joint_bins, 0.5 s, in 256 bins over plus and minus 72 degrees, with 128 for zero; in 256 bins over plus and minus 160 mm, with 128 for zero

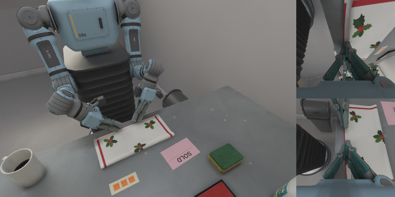R joints 26 -6 89 36 -105 103, 435 -28 27, 7 65 -76, 100 0 9, 0. L joints 19 -7 104 25 -105 -82, 430 64 24, 24 -51 -83, 96 2 27, 0. Torso joints 307. Camera 867 -75 504, -71 32 -63, 43 90 -3

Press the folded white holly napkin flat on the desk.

130 126 142 125 117 134 49 132 126 140 125 116 132 49 128
